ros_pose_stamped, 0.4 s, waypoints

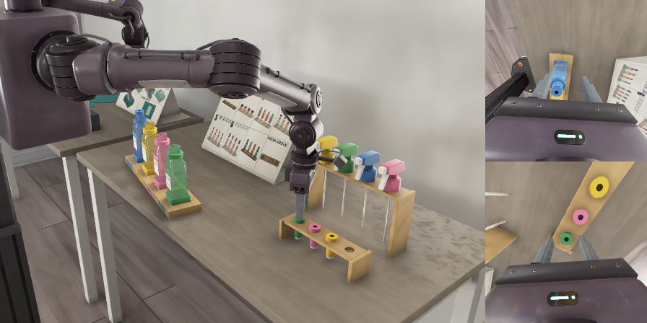R 532 -392 94, 0 0 -100, -83 -56 0, 50. L 476 348 237, 0 0 -100, 98 -19 0, 58. Base. Camera -241 -1119 679, 57 72 -40, 78 -63 0
right_pose: {position: {x: 0.5323, y: -0.3917, z: 0.0935}, orientation: {x: -0.884, y: 0.468, z: 0.000, w: 0.001}}
right_gripper: {position: 0.0502}
left_pose: {position: {x: 0.4763, y: 0.3479, z: 0.2369}, orientation: {x: -0.770, y: -0.638, z: 0.002, w: 0.001}}
left_gripper: {position: 0.0580}
base: {forward: 0.0000, left: 0.0000, turn_left: 0.000}

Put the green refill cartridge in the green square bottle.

right_pose: {position: {x: 0.5289, y: -0.3871, z: 0.0712}, orientation: {x: -0.884, y: 0.468, z: 0.000, w: 0.000}}
left_pose: {position: {x: 0.4764, y: 0.3479, z: 0.2368}, orientation: {x: -0.770, y: -0.638, z: 0.002, w: 0.000}}
base: {forward: 0.0000, left: 0.0002, turn_left: 0.000}
